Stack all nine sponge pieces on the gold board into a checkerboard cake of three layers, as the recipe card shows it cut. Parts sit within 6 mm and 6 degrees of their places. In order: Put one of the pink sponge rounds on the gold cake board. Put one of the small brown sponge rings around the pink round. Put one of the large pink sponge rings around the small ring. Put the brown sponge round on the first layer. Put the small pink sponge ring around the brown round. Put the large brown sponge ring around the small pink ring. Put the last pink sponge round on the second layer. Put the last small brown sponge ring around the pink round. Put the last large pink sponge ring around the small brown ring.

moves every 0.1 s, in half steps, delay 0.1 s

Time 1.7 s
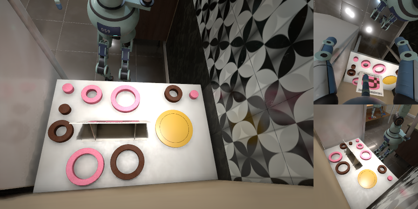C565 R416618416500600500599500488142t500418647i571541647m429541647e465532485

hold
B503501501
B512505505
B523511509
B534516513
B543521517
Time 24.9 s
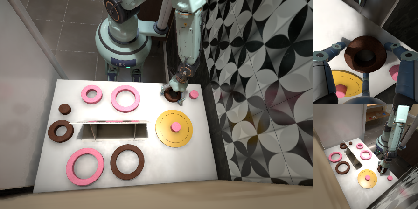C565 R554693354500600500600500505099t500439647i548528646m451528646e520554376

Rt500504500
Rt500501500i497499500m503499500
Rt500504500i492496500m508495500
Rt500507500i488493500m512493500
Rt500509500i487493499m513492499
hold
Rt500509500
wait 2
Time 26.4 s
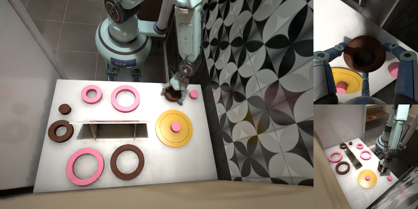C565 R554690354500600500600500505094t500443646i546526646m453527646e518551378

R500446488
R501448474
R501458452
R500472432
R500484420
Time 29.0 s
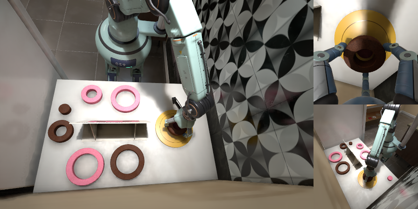C565 R555683305500600500600500505094t500442647i546526646m453526646e516565360

R502512500
R502514500
R502514500
R500514500
R500514500
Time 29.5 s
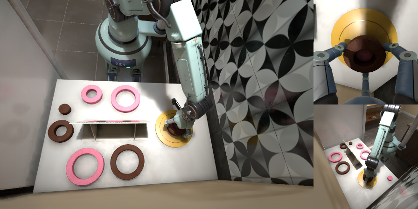C565 R556686305500600500600500505094t500442647i546526646m453526646e517567359

R500516500
R502514500m511492499
R500512500
R500512500
R500510500
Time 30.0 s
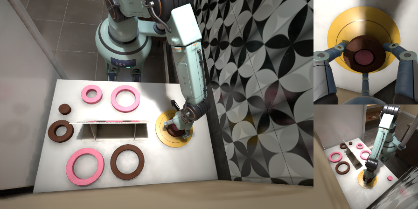C565 R556690305500600500600500505094t500442647i546526646m453526646e518569357

R500506500
R498504500
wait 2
R500502500
hold
Rt500507500i492495500m509495500
Rt500502500i497498500m503498500
Rt500499500i501501500m499501500
Rt500497500i503502500m497501500
Rt500495500i504502500m496502500
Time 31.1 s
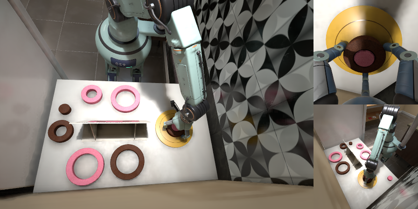C565 R556692305500600500600500505097t500441646i547527646m451527646e518570357

Rt500489500i512507500m489507500
Rt500493500i509506500m491506500
Rt500497500m495504500
Rt500501500
hold
hold
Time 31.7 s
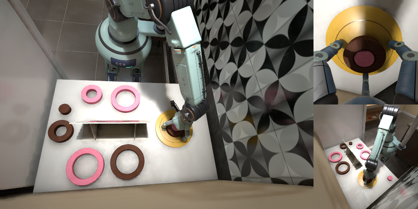C565 R556692305500600500600500505118t500433647i558533646m442533647e518570357

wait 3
R500494500
R500488500
R500478500
R498470500
R498458502
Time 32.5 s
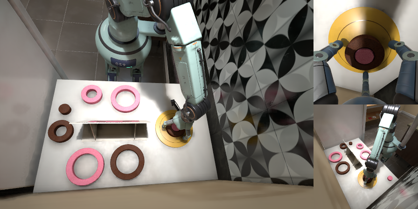C565 R556688305500600500600500505118t500433647i558533646m442533647e518568358

R498454508t500499500i502501500m499501500
R489456528
R478464551t500497500i502501500m498502500
R472478567
R470492573t500497500i502501500m497502500
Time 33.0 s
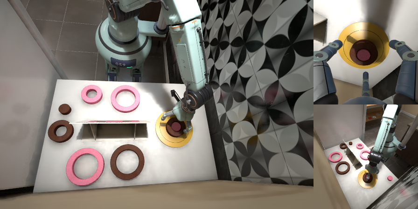C565 R552677313500600499600500505122t500431647i560534647m441534647e513559365

R468498575i502501500m498501500
R466498573t500497500i503502500m497501500
R458498567t500498500
R448498559t500498500i503502500m498501500
R437500548
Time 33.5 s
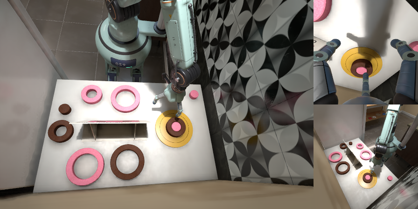C565 R542677333500600499600500505130t500427647i563536647m437536647e507548375

R429500536t500498500i502501500m498502500
R425500522m498501500
R424502510t500497500i502501500m498501500
R420502502t500498500
R416502500t500497500i502501500m498501500
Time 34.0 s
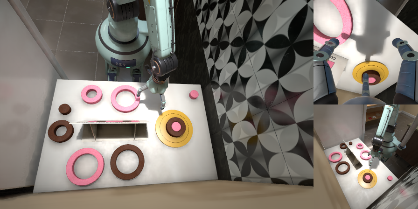C565 R522677340500600500600500505137t500423646i566538646m434538647e497542382

R416500502
R422498502t500498500i502501500m498502500
R424500502
R430504502t500498500i502501500m498501500
R438508502
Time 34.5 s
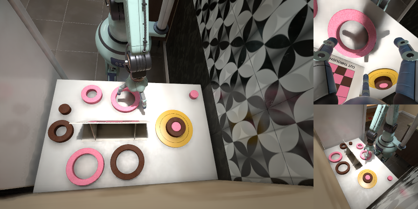C565 R500677341501600500600499505142t500420646i569540646m431540646e488540384

R448514502t500498500i502501500m498501500
R468522501
R486526500
R496524498
R500514500
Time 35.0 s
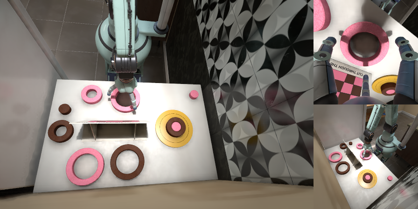C565 R490682341500600500600500505142t500418646i571541646m429541646e485542380

R500506500
R500502500
hold
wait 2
Rt500496498i504502498m496502498
Rt500486492i512507493m488507493
